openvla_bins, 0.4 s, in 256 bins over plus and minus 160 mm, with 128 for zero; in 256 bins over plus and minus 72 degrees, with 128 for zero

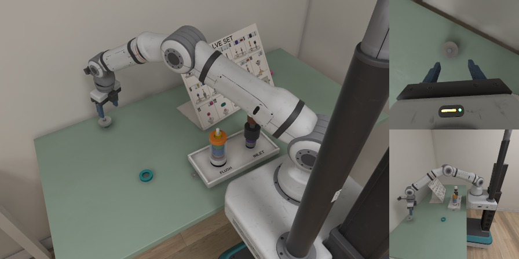R -342 -82 1149, -14 61 78, 53 -62 58, 68. Base. Camera 1627, -7 -71 -70

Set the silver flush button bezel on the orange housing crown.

108 142 149 129 126 129 158 128 128 128
